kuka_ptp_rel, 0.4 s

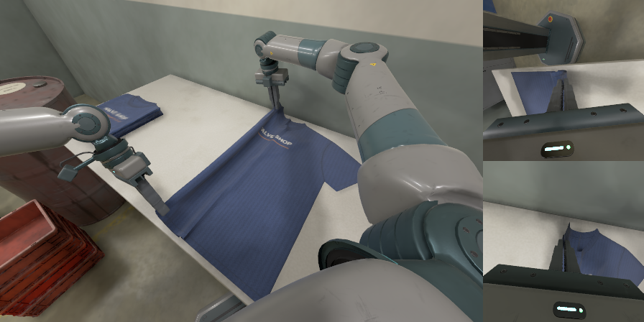R joints 98 43 -104 58 -95 93 -105, 723 -537 901, -7 -27 -96, -87 -45 19, 5. L joints 101 28 -104 113 121 -71 14, 434 38 898, -39 -20 -90, 80 42 -43, 4. Torso joints 619. Base. Head -28 47. Camera 126 -39 1343, 60 -32 -73, -47 -88 0

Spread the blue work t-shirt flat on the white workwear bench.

R: PTP_REL {A1 -2.96, A2 -5.96, A3 -0.61, A4 -8.69, A5 -0.87, A6 -1.59, A7 -2.71}
R: GRIP(2.4)
L: PTP_REL {A1 -3.00, A2 0.58, A3 -0.63, A4 -4.83, A5 -0.60, A6 -1.44, A7 -5.12}
L: GRIP(1.0)
